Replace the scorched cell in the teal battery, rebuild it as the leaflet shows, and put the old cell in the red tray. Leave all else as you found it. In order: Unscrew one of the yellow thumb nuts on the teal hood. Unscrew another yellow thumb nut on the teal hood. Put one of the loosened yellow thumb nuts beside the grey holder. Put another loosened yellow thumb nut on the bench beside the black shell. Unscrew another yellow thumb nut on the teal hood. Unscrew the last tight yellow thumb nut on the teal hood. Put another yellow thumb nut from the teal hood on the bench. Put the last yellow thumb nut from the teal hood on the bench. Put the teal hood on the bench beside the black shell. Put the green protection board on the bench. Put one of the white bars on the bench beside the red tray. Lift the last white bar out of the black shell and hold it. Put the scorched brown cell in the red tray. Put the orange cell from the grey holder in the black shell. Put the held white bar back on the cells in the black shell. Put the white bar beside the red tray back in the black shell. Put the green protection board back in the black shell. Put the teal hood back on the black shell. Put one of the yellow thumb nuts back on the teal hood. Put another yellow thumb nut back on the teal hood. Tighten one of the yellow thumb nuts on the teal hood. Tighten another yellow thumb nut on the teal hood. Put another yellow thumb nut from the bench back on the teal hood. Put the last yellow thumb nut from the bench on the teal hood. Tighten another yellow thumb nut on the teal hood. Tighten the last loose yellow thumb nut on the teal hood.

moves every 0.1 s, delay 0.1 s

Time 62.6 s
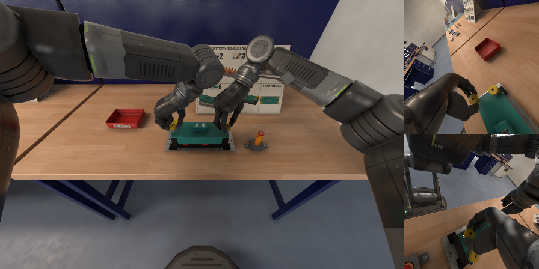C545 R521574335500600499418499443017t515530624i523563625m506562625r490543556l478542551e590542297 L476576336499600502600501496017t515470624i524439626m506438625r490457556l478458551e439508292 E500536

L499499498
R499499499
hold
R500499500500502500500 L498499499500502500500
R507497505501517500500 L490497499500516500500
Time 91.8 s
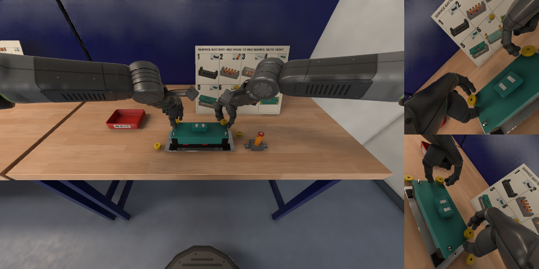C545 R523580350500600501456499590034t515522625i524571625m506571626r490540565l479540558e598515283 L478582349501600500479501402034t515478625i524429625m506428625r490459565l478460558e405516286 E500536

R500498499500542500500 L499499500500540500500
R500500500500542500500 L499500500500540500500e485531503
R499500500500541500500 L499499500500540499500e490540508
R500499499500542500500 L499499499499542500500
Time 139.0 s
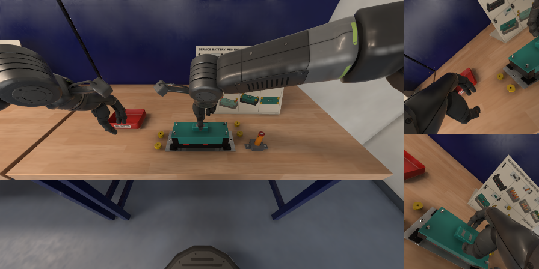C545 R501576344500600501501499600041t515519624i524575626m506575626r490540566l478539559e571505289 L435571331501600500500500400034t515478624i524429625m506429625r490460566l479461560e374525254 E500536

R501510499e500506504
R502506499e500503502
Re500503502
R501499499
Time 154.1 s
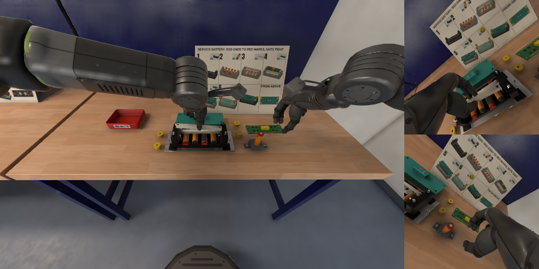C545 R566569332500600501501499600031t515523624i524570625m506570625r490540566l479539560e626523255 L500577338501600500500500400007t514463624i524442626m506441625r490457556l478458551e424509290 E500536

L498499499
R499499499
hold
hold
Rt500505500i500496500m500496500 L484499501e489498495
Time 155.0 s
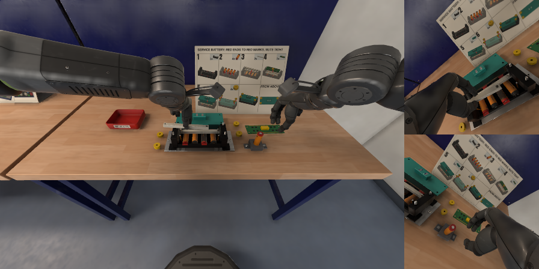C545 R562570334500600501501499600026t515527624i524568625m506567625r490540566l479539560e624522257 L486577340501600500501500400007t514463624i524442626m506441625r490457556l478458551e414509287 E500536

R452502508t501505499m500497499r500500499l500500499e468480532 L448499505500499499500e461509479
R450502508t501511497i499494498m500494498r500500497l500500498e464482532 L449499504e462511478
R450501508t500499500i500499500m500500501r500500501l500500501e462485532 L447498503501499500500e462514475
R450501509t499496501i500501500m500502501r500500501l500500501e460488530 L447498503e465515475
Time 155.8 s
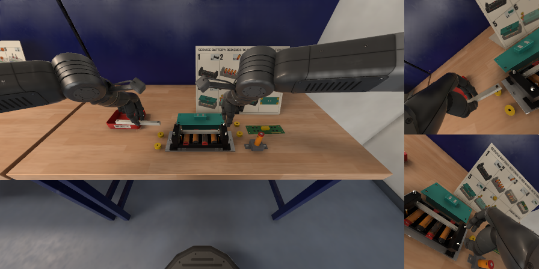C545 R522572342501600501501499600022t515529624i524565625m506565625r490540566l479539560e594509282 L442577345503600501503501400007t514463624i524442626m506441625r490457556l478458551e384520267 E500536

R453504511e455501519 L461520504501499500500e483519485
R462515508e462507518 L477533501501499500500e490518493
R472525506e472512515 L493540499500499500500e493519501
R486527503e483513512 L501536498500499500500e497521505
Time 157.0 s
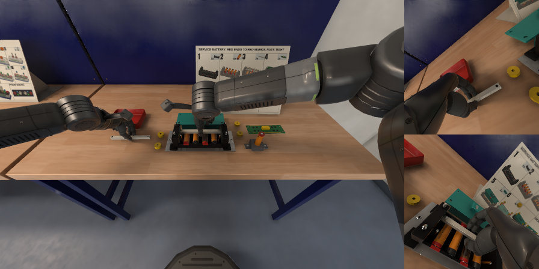C545 R501589348500600501501499600022t515528624i524565625m506565625r490540566l479539560e571516295 L429599347504600502506502400007t515463624i524442626m506441625r490457556l478458551e376535263 E500536

R501498499
hold
hold
L502499499
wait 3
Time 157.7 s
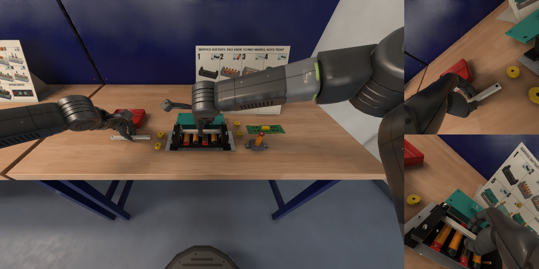C545 R501589348500600501501499600022t515528624i524565625m506565625r490540566l479539560e571516295 L429599347504600502506502400007t515463624i524442626m506441625r490457556l478458551e376534263 E500536

Rt500505500i500496500m500495500 L502500499t501491497i499505498m500504498
Lt499500500i500501500m500501500
Rm500495500 Lt500501500i500499500m500499500
R500499500t500504500i500496500m500495500 Lt500502500i500498500m500498500
Rt500503500i500496500m500495500 Lt501502500i500498500m500497500
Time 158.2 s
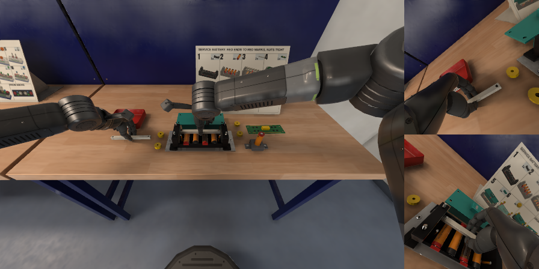C545 R501589348500600501501499600013t515533624i524561625m506560625r490540566l479539560e571516295 L429599347504600502506502400010t515465624i524441626m506440625r490457556l478458551e376534263 E500536

Rt500503500m500495500 L501499498t501502500i500497500m500497500
R501496499t500499500i500496500m500500499 L501494498t501509500i500491500m500492500r500502504l500501503
R501493498i500496500 L501487498t500513500i500488499m500492500
R501490499t500503499i499500500m500497499 L501479499t500509500i500492499r500502507l501502506
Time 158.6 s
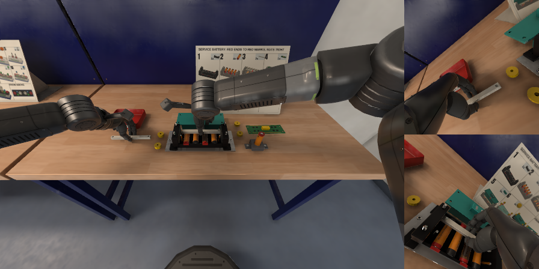C545 R501588348500600501501499600010t515533625i524558625m507558626r490540566l479539560e571516295 L429598346504600502506501400021t516470624i524435626m506434625r490458557l478459552e376534263 E500536

R501488499t501511497i499498499m499494498r500500499l500500499 L501472498500501500500t500504500i500497500r500500504
R501483500t502518495i499495498m499491497r500500497l501500497 L502463497r500500503l500500503
R501477500t502520493i499492497m499490496 L505456495500502501500t500499500r500500502l500500502e502486496
R501474499r500500497 L510458485499503501500r500500502l500500502e502484494
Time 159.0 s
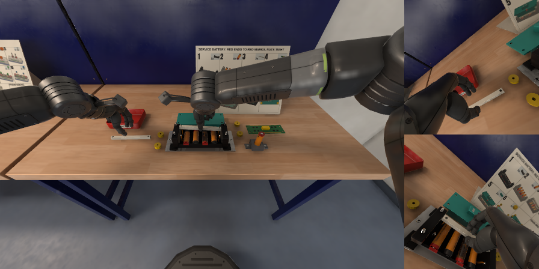C545 R501583348500600501501499600007t515535624i524558625m506557625r490540564l479539558e572514294 L430586346504600502505502400032t515477624i524429626m506430625r490459563l478460557e376532261 E500536

R502475499i498491496m500489495r500500497l501500497 L514463474499503502500r500500502l501501502e500485490
R502484499 L514472467r500500502
Rm499489495r500500497 L513482467499502501500
Ri499492497r500500497l500500498 L508492478r500501501
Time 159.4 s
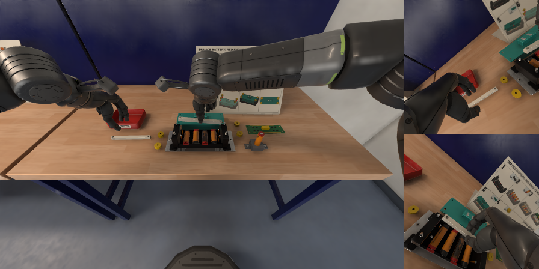C545 R501575348500600501501499600007t515535624i523557625m507557626r490540561l479539555e572511292 L434572335501600501502501400032t515476624i524430626m506430625r490459565l479461559e375526257 E500536

hold
hold
Rr500501498l500501498
hold
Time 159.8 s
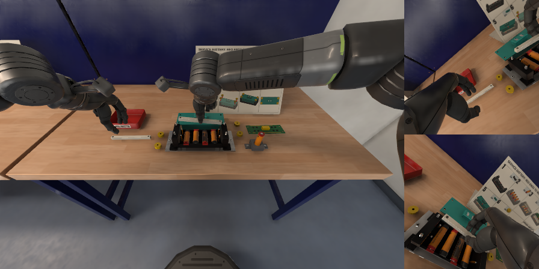C545 R501575348500600501501499600007t515535624i524557625m506557626r491540558l479539553e572511292 L436571331501600500500500400032t515476624i524430626m506430625r490460566l479461559e374526255 E500536

Lt499504501i499495501m499504498
Rr499501499l500501499 Lt499515502i497483502m499516487
Lt500527501i495472500m499525469
Lt500531498i493471497m500522460
Rr500502499l500501500 Lt501523497i494481496m501510468
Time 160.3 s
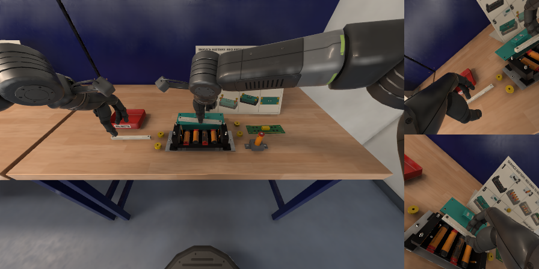C545 R501575348500600501501499600007t515535624i524557625m506557626r490541556l478541551e572511292 L436571331501600500500500400045t515490626i522413628m505446611r490460566l479461559e374526255 E500536

Lt500512497m501502480
hold
Lm500500495
hold
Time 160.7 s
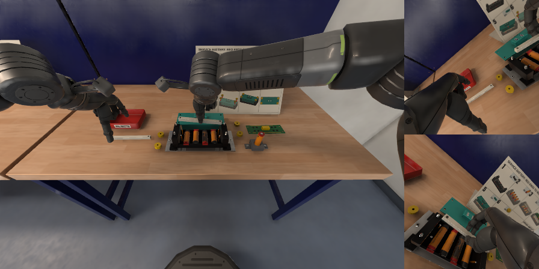C545 R501575348500600501501499600007t515535624i524557625m506557626r490543556l478542551e572511292 L436571331501600500500500400072t515512623i516395624m506456577r490460566l479461559e374526255 E500536

R503498499 L502498499500501500500t500493502i499508502
R516497497e513497495 L514498501500511500500t500488502i499513502
R531495494m499489494e527494489 L528499504501522501500t500484501i500516501
R545494491 L541501506501529501500i500512500
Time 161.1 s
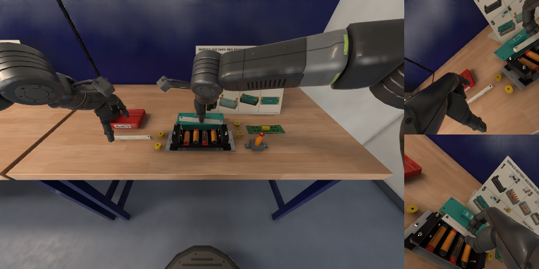C545 R503575348500600501501499600007t515535624i524557625m506557626r490543556l478542551e575510291 L438571331502600500494500400063t515507624i515402625m506456575r490460566l479461559e375526256 E500536

R552494490 L549501507500530500500t500491499i500510499
R554495490 L550501506500529500500t500490500i500512500
R552494491e544504476 L549500506500529499500t500486500i500512500e521495528
R551494490e541505474 L549500506500529499500t500488500i500513500e524496530
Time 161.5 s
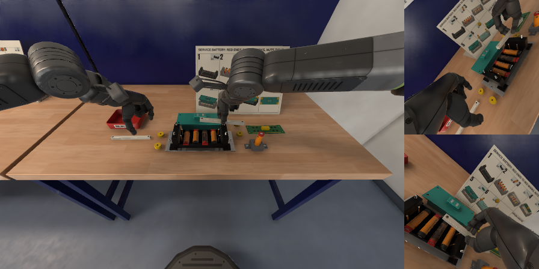C545 R523573344500600502501498600007t515535624i524557625m505556625r490543556l478542551e593510284 L456572334500600500454500411041t515492624i515417625m506456575r490460566l479461559e381524266 E500536

R550494490e540508472 L549500506500529499500t500490500i500512500e527500533
R550494490e539511471 L550500506500530499500t500491500i500505500
R549494491t501518494e536514471 L550500507501530499500t500492500i500505500
R550494492e534515469 L550500507501530500500t500499499i500504499
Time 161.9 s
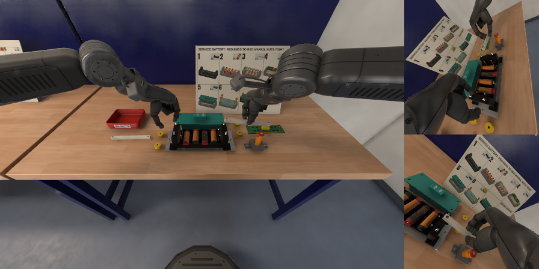C545 R544570340500600502501498600007t515535624i524557625m505556625r490543556l478542551e610514272 L477572337500600499421499439020t515479624i515431625m506456574r490460566l479461559e392523279 E500536

R550494491e531516468 L550502505500530500500t500501500i500502500
R551493490 L547508505500530500500t500500499
R551492489 L541516506500528499500t501491499i501506499m500500499r500500499l500500499
R550492489 L525525506500521499500t500499500i500501500m500501500r499500500l500500501
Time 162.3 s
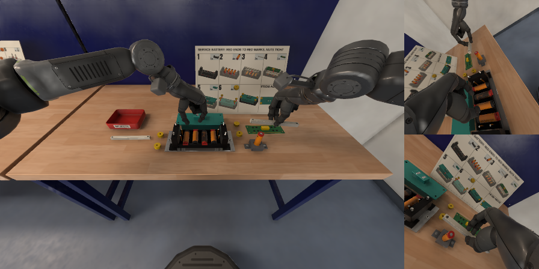C545 R565568337500600502501498600007t515535624i524557625m505556625r490543556l478542551e624521258 L497574339500600499402499479017t515477624i515433625m506456574r490460566l479461559e409529294 E500536

R550491490 L510529504501512499500t500500501i500501500m500501500l500500501
R548493490 L499525501t500495499i500506498m500500499r500500499l500500499
R548494489 L498518499501501500500t500499500i499500500m500499500r501500500l500499500
R550493490 L498509498i499498500l501500500
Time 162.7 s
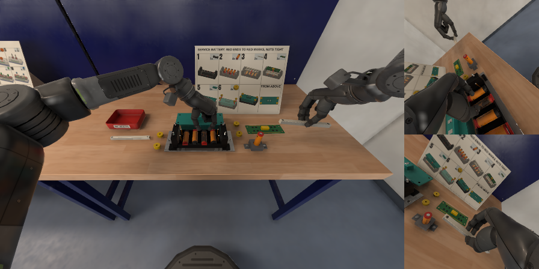C545 R587566333500600501501499600007t515535624i524557625m505556625r490543556l478542551e633532244 L504585341500600499400500499012t515473624i516436625m506457574r490460566l479461560e417538299 E500536

R552492491 Lr500500501l500500501
R549493492 L499500500i500497501
R542495493
R525497495
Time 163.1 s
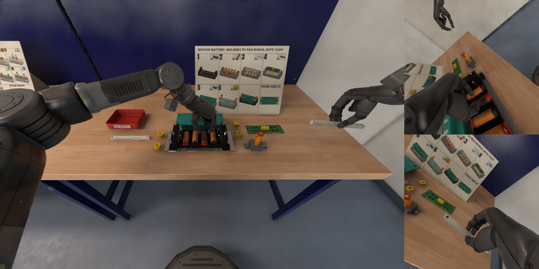C545 R609564329500600501501499600007t515535624i524557625m505556625r490543556l478542551e636541235 L504588341500600499400500500012t515472624i515434625m506456574r490460566l479461560e416540300 E500536

hold
R499498499
Rt500518493m500489494
hold
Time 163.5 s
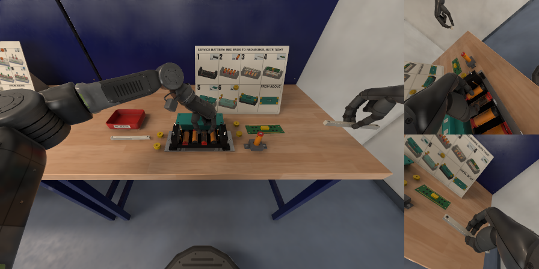C545 R615563328500600501501499600007t515535624i524557625m505556625r490543556l478542551e637543233 L504588341500600499400500499013t515472624i515433626m506456574r490460566l478461560e416540300 E500536

hold
L499498498e501496500
R497498499 L498498498
hold
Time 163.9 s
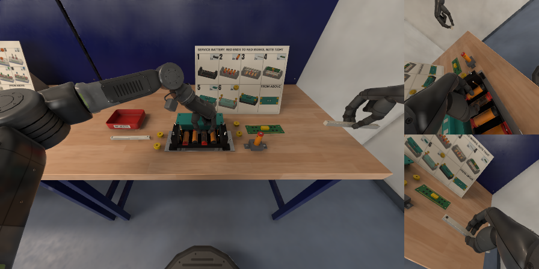C545 R615563328500600501501499600007t515535624i524557625m506556625r490543556l478542551e637543233 L504588341500600499400500499013t515472624i515433626m506456574r490460566l478461560e416539299 E500536

hold
hold
L499504500
L499510501
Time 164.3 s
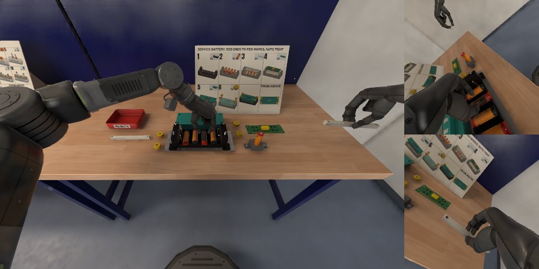C545 R615563328500600501501499600007t515535624i524557625m506556625r490543556l478542551e637543233 L504588341500600499400500499013t515472624i515433626m506456574r490460566l478461560e416539299 E500536

L499513501
L499512501
L499509500
L499507500
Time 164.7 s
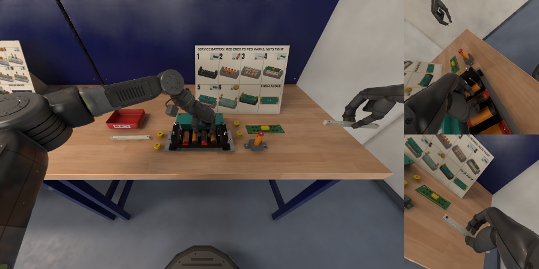C545 R615563328500600501501499600007t515535624i524557625m506556625r490543556l478542551e637543233 L504593342500600499400500499013t515472624i515433626m506456574r490460566l478461560e416542300 E500536

L500507499
L500507498
hold
L499502499t499502501
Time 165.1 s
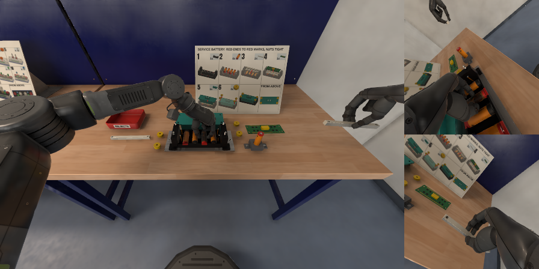C545 R615563328500600501501499600007t515535624i524557625m506556625r490543556l478542551e637543233 L504596342500600499400500499010t515471624i516436625m506456574r490460566l478461560e417543300 E500536

Lt500503501i499497500
hold
L499501499t500502501i500501501
Lt500495499i500504499
Lt502482494i503516494m500500497r500500498l501500498
Lt503470488i505528487r500500497l501500497
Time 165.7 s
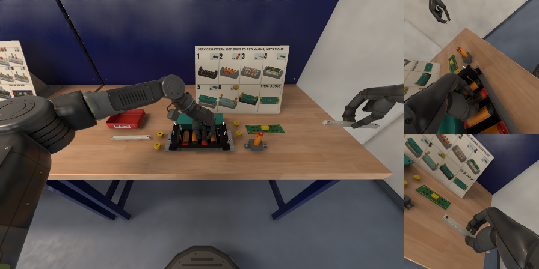C545 R615563328500600501501499600007t515535624i524557625m506556625r490543556l478542551e637543233 L504596342500600499400500499008t515470624i515438625m506456574r490460566l478461560e416544300 E500536

L499499499t504467486i506529486m500500497
Li505530486m500500497r500500497l501500497
L499499500t504468486m500500497r500500497
Lm500500497l501500497
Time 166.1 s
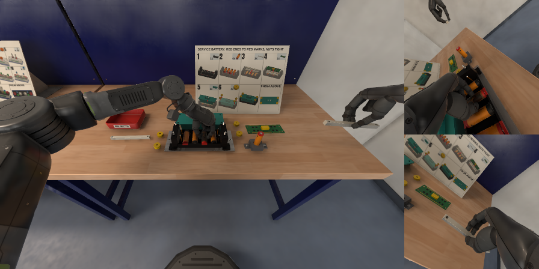C545 R615563328500600501501499600007t515535624i524557625m506556625r490543556l478542551e637543233 L504596342500600499400500499006t515468624i516439624m506456570r490460562l479461556e416544300 E500536

Lm500500497r500500497
L499496499
L499492499m500500497r500499497l500500498
L500487499500500499500e502492500
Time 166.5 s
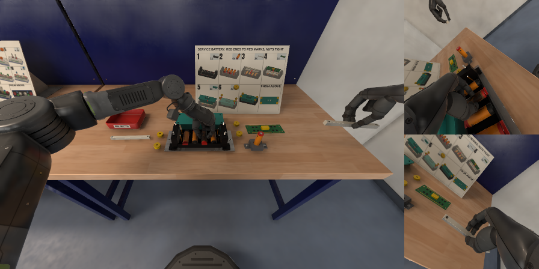C545 R615563328500600501501499600007t515535624i524557625m506556625r490543556l478542551e637543233 L504596342500600499400500499006t515468624i516438625m506456567r490460559l480461554e417544300 E500536

L500483499i505530485m500500497l500499498
L500476499
L500470498m500499498r499499499l500499499
L500469498
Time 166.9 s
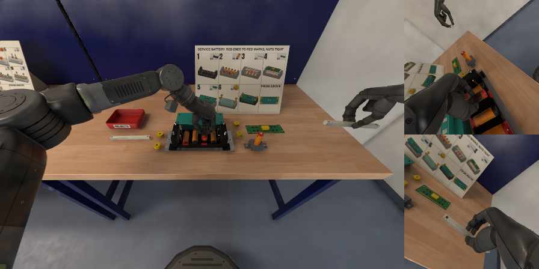C545 R615563328500600501501499600007t515535624i524557625m506556625r490543556l478542551e637543233 L504588342501600499400501499006t515468624i517438625m506456564r491459557l479460552e417540300 E500536

L499472499
L499483499r500499499l500499499
L499493499
hold
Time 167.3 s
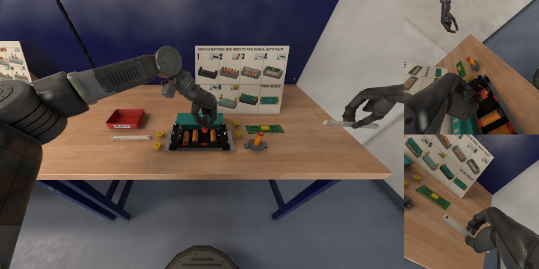C545 R615563328500600501501499600007t515535624i524557625m506556625r490543556l478542551e637543233 L504579342501600499400501499006t515468624i517438625m506455563r490458556l478459551e418536299 E500536

Rt500517494
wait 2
L489490503500497500500e496492497
L478482507500494500500e489488493
L465484512500490500500e482492491
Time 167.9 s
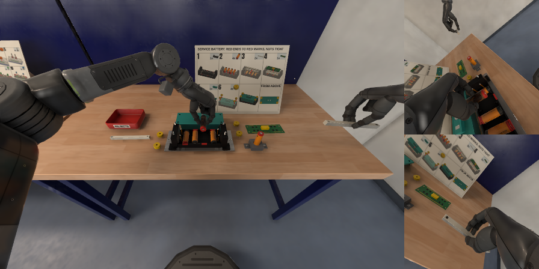C545 R615563328500600501501499600007t515535624i524557625m506556625r490543556l478542551e637543233 L501576343500600499400500497006t515468624i517438625m506455563r490458556l478459551e417534299 E500536

L455493515500488500500e474500488
L449499516500488500500e472501486
L447500516500488500500
L448499516500488500500
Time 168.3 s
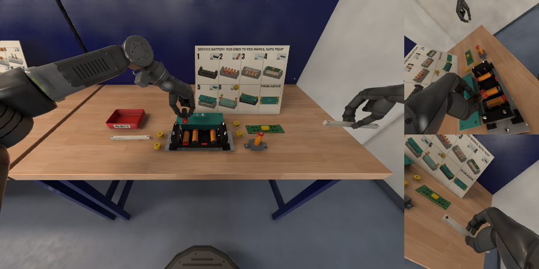C545 R615563328500600501501499600007t515535624i524557625m506556625r490543556l478542551e637543233 L483574350501600499402500480006t515468624i517438625m506455563r490458556l478459551e407533294 E500536

L449500517500488500500
L450498519500488501500e484502489
L452498519500488501500t506469486i505530485r500499500e487498489
L453498517500488500500
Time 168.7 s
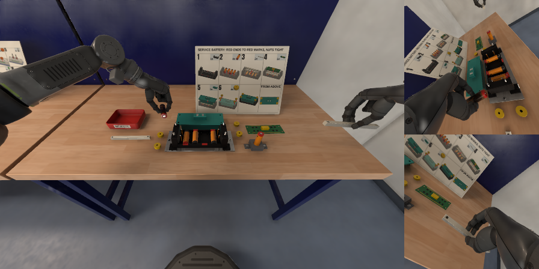C545 R615563328500600501501499600007t515535624i524557625m506556625r490543556l478542551e637543233 L462574358501600499407500463006t515468624i517438625m506455563r490458556l478459551e397535288 E500536

L452499517500487500500
L452500516500488500500
L451499516501488500500
L451498517501488501500e496500497
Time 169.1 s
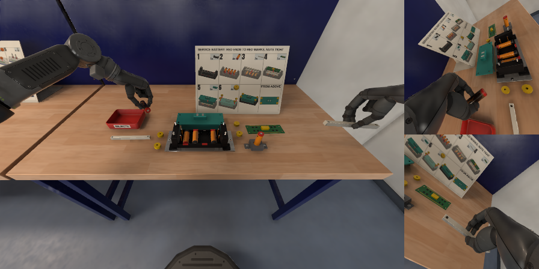C545 R615563328500600501501499600007t515535624i524557625m506556625r490543556l478542551e637543233 L442574366501600499415500447006t517468624i515438625m507455563r490457556l478459551e393536285 E500536

L454500517500488501500e500498499
L454506516500487500500
L456514514500488500500
L467522509500488501500t502469486
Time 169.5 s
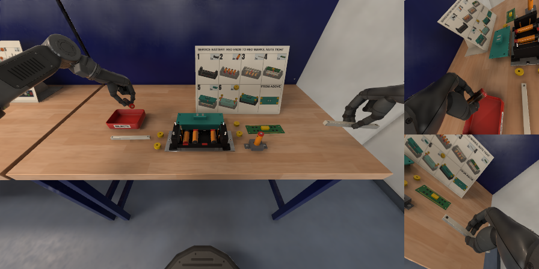C545 R615563328500600501501499600007t515535624i524557625m506556625r490543556l478542551e637543233 L422576373501600499427500432006t517468624i515438625m507455563r490457556l478459551e391537284 E500536

L481525504501488501500
L492516500
L497505499
L501498499500500500500
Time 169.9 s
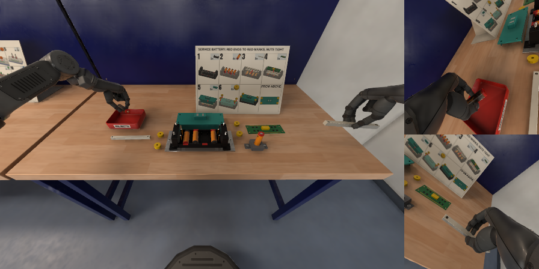C545 R615563328500600501501499600007t515535624i524557625m506556625r490543556l478542551e638543233 L415585375501600500436500423006t516468624i515438625m507455563r490457556l478459551e389541282 E500536

hold
L500501499
L500512496
L500524493e493506493
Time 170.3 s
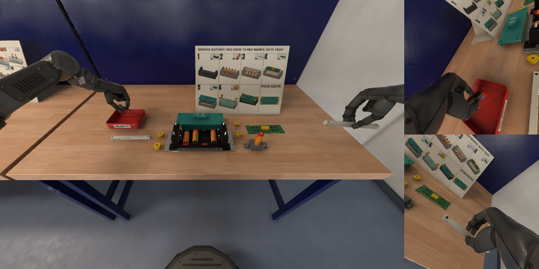C545 R615563328500600501501499600007t515535624i524557625m506556625r490543556l478542551e637543233 L415585375501600499436500423006t516468624i515438625m507455563r490457556l478459551e389541282 E500536

L500527494501500500500e493508494
L500521497
L500516498
L499510499
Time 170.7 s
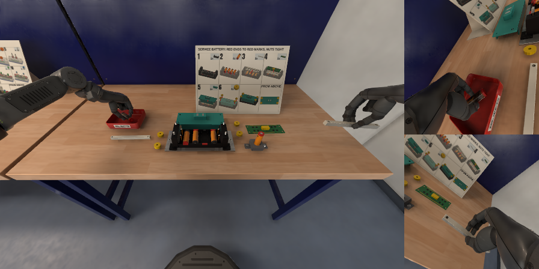C545 R615563328500600501501499600007t515535624i524557625m506556625r490543556l478542551e637543233 L416596374500600500436500423006t516468624i515438625m507455563r490457556l478459551e386544280 E500536

L499504499
hold
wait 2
Lt500484494i503516494
Lt500499500i500501500
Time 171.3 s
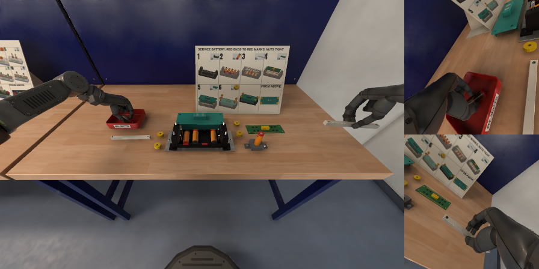C545 R615563328500600501501499600007t515535624i524557625m506556625r490543556l478542551e637543233 L415598374501600500436500423006t516468624i515438625m507455563r490457556l478459551e386546280 E500536

Lt500501500i500499500
Lt501501500i500499500
L500499500t500501500i500498500
L500498500t500502500i500498500
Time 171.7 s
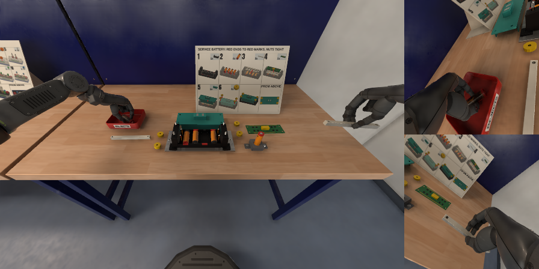C545 R615563328500600501501499600007t515535624i524557625m506556625r490543556l478542551e637543233 L415598374501600500436500423010t516470624i515436625m507455563r490457556l478459551e386546280 E500536

L499493499t500510500i500491500m500502503r500501502l500500502
L499486498t499512500i500490500m500501506r500502506l500501503
L499479498t499509500l501502506
L499473499500499500500m500500506r500501503l500501504
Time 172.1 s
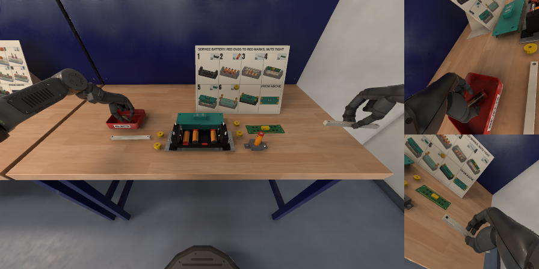C545 R615563328500600501501499600007t515535624i524557625m506556625r490543556l478542551e637543233 L415595374501600500436500423020t516478624i515429625m507456566r490459558l478459552e386545280 E500536

L499463500498494497500m500500506r500500502
L502454499495489494500r500500502l500500502e506479501
L513456495494487492500e505477500
L526463491494486491500r500500502
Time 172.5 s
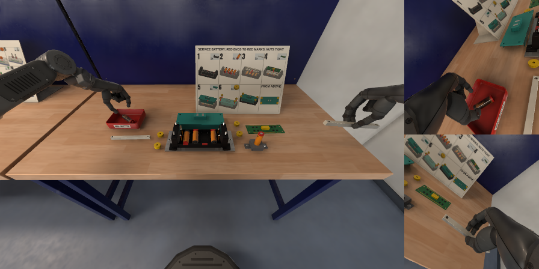C545 R615563328500600501501499600007t515535624i524557625m506556625r490543556l478542551e637543233 L416581374505600497442501418026t515482624i515425625m507456573r490459563l478460557e387539280 E500536

L536479486495486491500r500500502l500500502
L543492483496485491500r500500502
L546499481496485490500
Re500501500 L548500480496485489500l501500501e495492492
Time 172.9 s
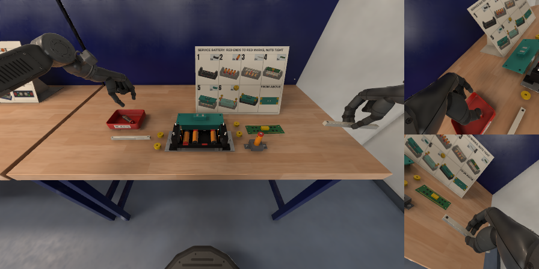C545 R615563328500600501501499600007t515535624i524557625m506556625r490543556l478542551e637543233 L430571369519598492461500408026t515482624i515425625m507456574r490459565l478461559e386533278 E500536

L547500480497486489500e498490494
L548499480497486489500e500489495
L546499481498485489500
L546499481498485488500
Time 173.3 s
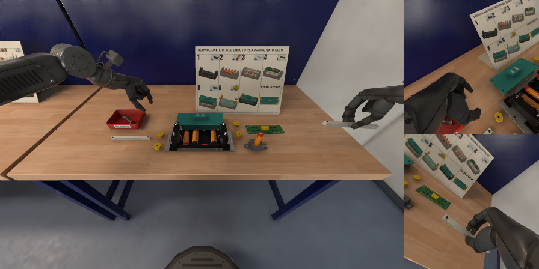C545 R615563328500600501501499600007t515535624i524557625m506556625r490543556l478542551e637543233 L452571361535593493481500402026t515482624i515425625m507456574r490459566l479461560e385529275 E500536

L545499482499485488500
L545500482500485489500
L545501482501486489500e514488509
L548502480501486488500e519488513
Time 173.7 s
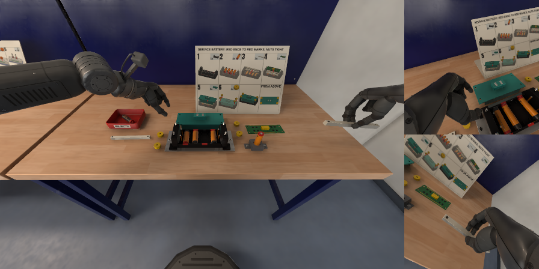C545 R615563328500600501501499600007t515535624i524557625m506556625r490543556l478542551e637543233 L472571354550587502503500400026t515482624i515425625m507456574r490459566l479461560e387525276 E500536

L549501479501485488500
L548500479501485489500
L547499480502485489500
L546500481503485489500
